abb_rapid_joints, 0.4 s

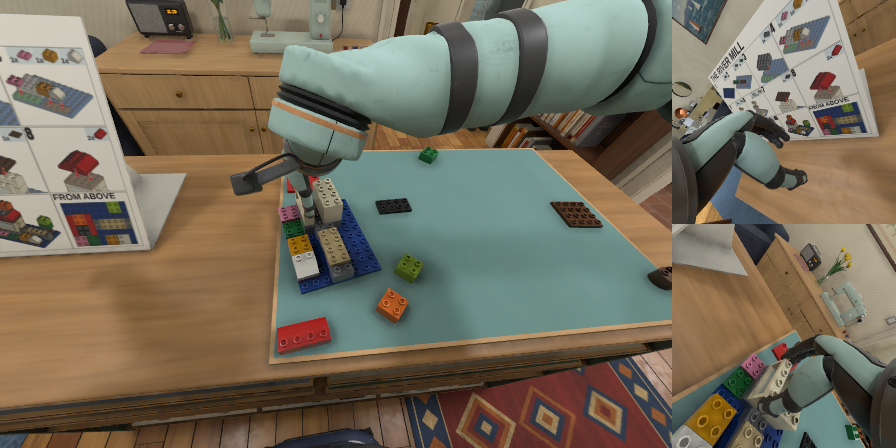R joints 132 51 -90 113 -128 87 -124, 529 -13 78, -1 -7 -100, 97 22 -2, 59, tips 13 5 105, 17 77 106, 3 77 105. L joints 153 104 -103 136 131 -125 139, 437 321 151, 0 0 -100, -77 -64 0, 44, tips 12 -11 104, 18 -67 105, 3 -67 105. Torso joints 105. Base. Head -9 32. Camera 252 -12 345, 62 -13 -77, -14 -99 5
T_ROB_R: MoveAbsJ [131.7,51.0,-90.2,113.3,-128.1,86.6,-123.8], vmax, fine, tool0;
T_ROB_R: g_MoveTo 59.0;
T_ROB_R: Set_thumb [13.1,5.4,104.9];
T_ROB_R: Set_index [17.3,77.3,106.0];
T_ROB_R: Set_middle [3.0,76.8,105.4];
T_ROB_L: MoveAbsJ [153.0,104.0,-103.3,136.2,130.7,-125.2,139.3], vmax, fine, tool0;
T_ROB_L: g_MoveTo 44.1;
T_ROB_L: Set_thumb [12.1,-10.5,104.5];
T_ROB_L: Set_index [18.1,-67.5,105.4];
T_ROB_L: Set_middle [3.1,-67.1,105.1];
Set_torso [105.1];
Set_base [0.0,0.0,0.0];
Set_head [-8.5,31.6];

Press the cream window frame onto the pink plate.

T_ROB_R: MoveAbsJ [131.3,50.8,-90.5,113.3,-128.5,86.3,-123.5], vmax, fine, tool0;
T_ROB_R: g_MoveTo 44.5;
T_ROB_R: Set_thumb [12.9,16.3,104.7];
T_ROB_R: Set_index [17.3,72.7,106.4];
T_ROB_R: Set_middle [3.2,69.5,105.0];
T_ROB_L: g_MoveTo 44.2;
T_ROB_L: Set_thumb [12.1,-10.6,104.5];
T_ROB_L: Set_index [18.1,-67.6,105.4];
T_ROB_L: Set_middle [3.1,-67.2,105.0];
